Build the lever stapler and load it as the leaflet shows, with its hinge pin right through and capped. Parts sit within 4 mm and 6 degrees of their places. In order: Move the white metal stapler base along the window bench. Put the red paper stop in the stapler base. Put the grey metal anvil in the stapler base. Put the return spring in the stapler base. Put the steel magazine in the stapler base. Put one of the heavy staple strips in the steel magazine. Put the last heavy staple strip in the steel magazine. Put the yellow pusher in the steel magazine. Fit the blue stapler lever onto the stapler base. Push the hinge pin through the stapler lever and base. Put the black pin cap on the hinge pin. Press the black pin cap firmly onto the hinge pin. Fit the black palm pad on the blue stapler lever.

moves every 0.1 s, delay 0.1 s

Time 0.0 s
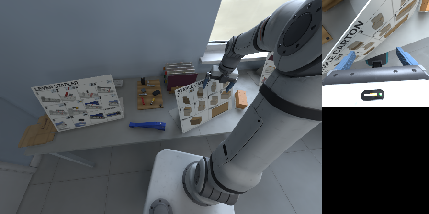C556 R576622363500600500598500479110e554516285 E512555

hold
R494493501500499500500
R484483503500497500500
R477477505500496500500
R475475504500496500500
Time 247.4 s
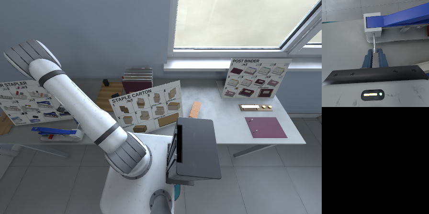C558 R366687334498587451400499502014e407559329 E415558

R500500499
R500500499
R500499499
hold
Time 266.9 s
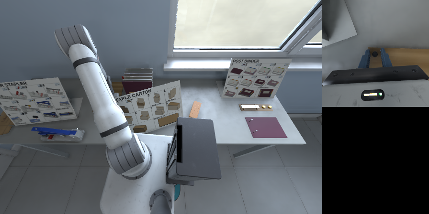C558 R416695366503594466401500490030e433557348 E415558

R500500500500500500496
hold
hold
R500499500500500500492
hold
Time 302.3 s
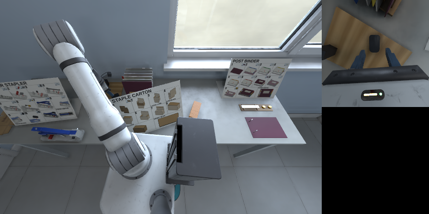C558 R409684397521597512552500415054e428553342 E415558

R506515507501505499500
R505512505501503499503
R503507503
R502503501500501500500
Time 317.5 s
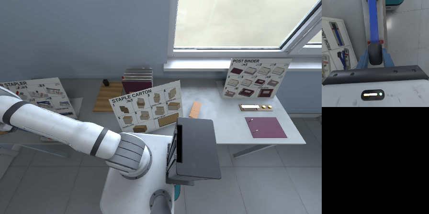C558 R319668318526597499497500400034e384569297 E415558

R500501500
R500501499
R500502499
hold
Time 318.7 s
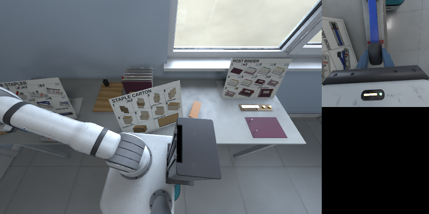C558 R318668318527596500497500400034e383570297 E415558

R501505500
hold
R501506500
hold
R500507500
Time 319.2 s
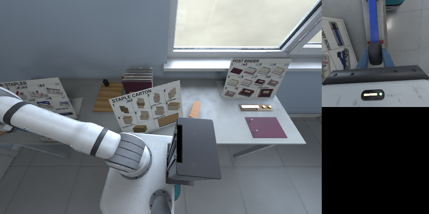C558 R318668318527596499497500400034e383570297 E415558

hold
hold
hold
R501506500
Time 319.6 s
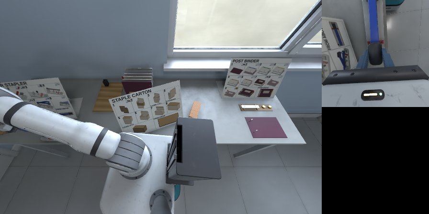C558 R318668318527596499497500400034e383570297 E415558

R501505500
R501504500
R501503501
R500501501
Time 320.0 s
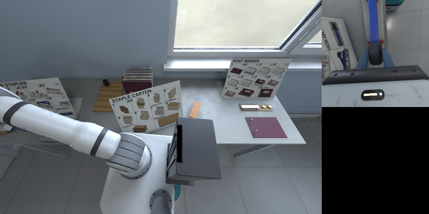C558 R319668318527596499497500400034e383570297 E415558

R500500500
R500499500
R500498500
R500498500
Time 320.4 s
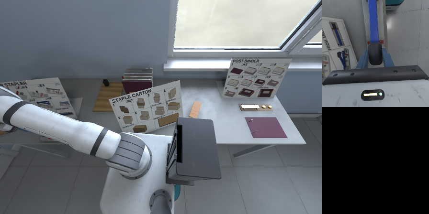C558 R319668318526597499497500400034e384569297 E415558

R500498500
hold
R500498500
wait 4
R500500500
hold
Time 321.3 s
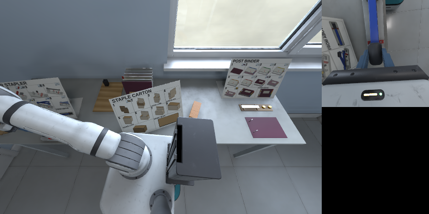C558 R319668318526597499497500400034e384569297 E415558

R500501500
hold
hold
R501500500500500500522
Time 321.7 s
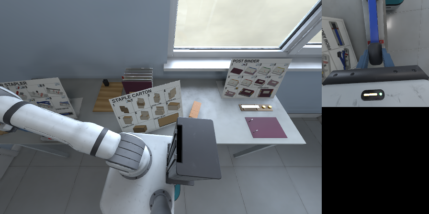C558 R319668318526597499497500400034e383570297 E415558

hold
hold
hold
hold
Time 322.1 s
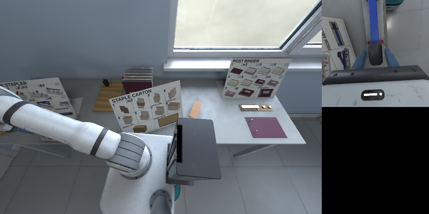C558 R319668318526597499497500400056e383570297 E415558

hold
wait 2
R500497500
R500494500500500500503
R500490499
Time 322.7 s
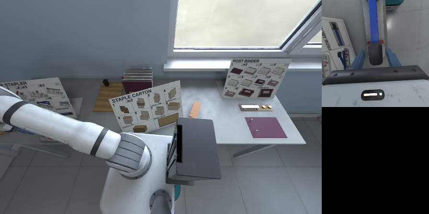C558 R319667318526596499497500400056e384569297 E415558

R501486498500500500507
R502482496
R503479493500500500505
R504476489
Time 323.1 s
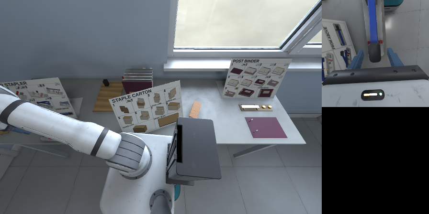C558 R319660317526597499497500400068e386564296 E415558

R505475487
R505479489
R503487493
R501494497
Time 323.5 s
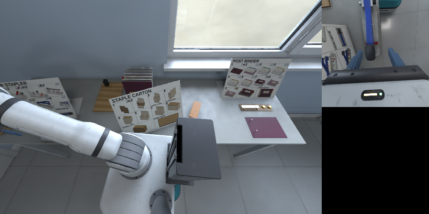C558 R321651312526597499497500400068e389558293 E415558

R500498499499500499505
hold
R501500500500500500500
R501500500
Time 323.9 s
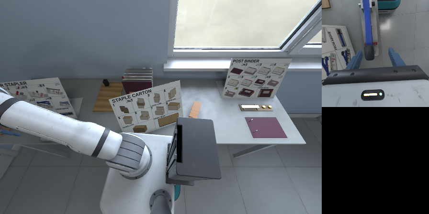C558 R321651312527596499497499400073e389558293 E415558

R500500500500500500497
hold
hold
hold
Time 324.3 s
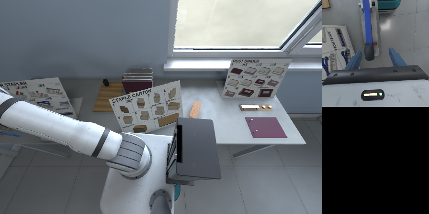C558 R321651312527596499497499400070e389558293 E415558

hold
R501498495500499500503
R502495489500497500511
R503492481500493501500
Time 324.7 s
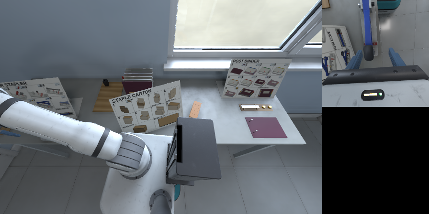C558 R321650310527596499499499400070e389557291 E415558

R504491474500490501519
R505489470500489500500
R506488469500489500508
R506489469500489500500
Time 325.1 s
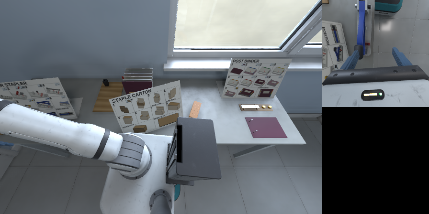C558 R323646298526597503515499401097e392551284 E415558

R506490471500490500503
R504492478500492500500
R502495487500495500500
R501498495
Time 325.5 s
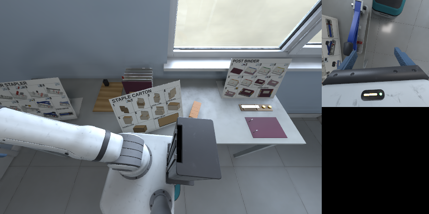C558 R325642288525597507527500404100e395547278 E415558

hold
hold
hold
hold
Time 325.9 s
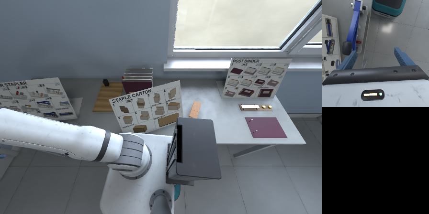C558 R325643288525597507527500404100e395547278 E415558

hold
hold
hold
hold
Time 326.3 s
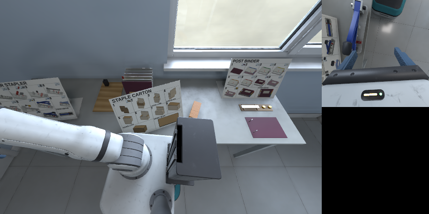C558 R325643288525597507527500404100e395547278 E415558

done
